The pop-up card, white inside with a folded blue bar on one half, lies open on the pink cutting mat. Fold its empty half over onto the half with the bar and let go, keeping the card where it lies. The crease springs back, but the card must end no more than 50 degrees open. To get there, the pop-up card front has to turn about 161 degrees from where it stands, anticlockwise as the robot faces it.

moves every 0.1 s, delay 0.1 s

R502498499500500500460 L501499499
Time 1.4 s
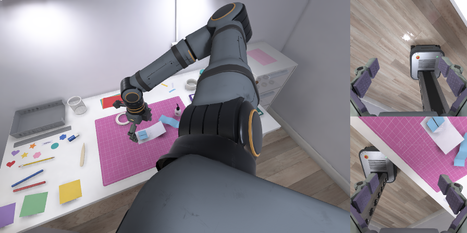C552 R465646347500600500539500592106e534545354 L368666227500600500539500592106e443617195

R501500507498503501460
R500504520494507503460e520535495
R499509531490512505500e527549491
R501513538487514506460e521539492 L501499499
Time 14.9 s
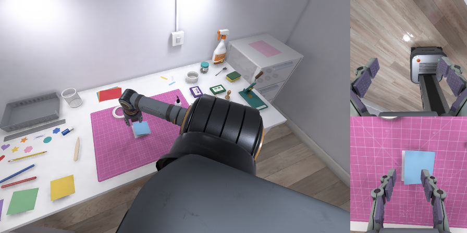C552 R447670378486596523592504540054e527610327 L368666227500600500539500592106e442617196

R505473500500500500540
R503485500499500500533
hold
hold
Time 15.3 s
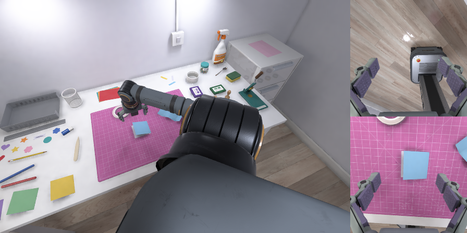C552 R448661378486596523592504540105e531604332 L368666227500600500539500592106e442617196

hold
hold
hold
hold
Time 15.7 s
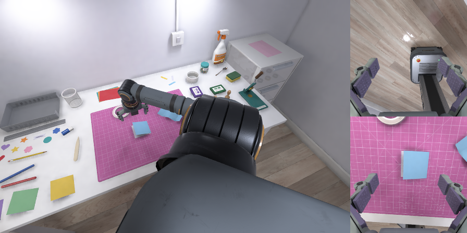C552 R449661378486597522592504540106e531604333 L368666227500600500539500592106e443617196

hold
hold
hold
hold
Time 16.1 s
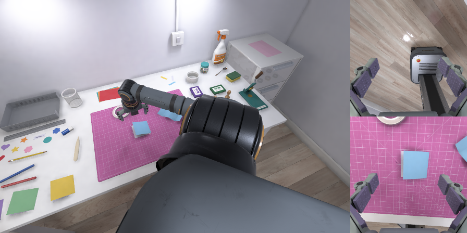C552 R449661378486597522592504540106e531604333 L368666227500600500539500592106e443617196

done
